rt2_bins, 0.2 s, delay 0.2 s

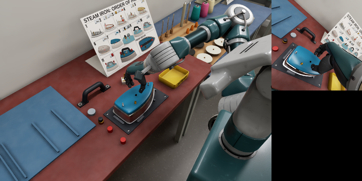R 428 -165 129, 0 0 -100, 99 -14 0, 36, tips 15 21 124, 23 72 125, 7 72 125, -10 40 66, -21 39 59. Base. Camera 113 308 707, 38 -57 -72, -83 -56 0

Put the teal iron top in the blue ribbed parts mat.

0 128 128 128 128 128 128 158 128 127 128 128 129 128 128 128 128 128 128 128 128 128 128 128 128 128
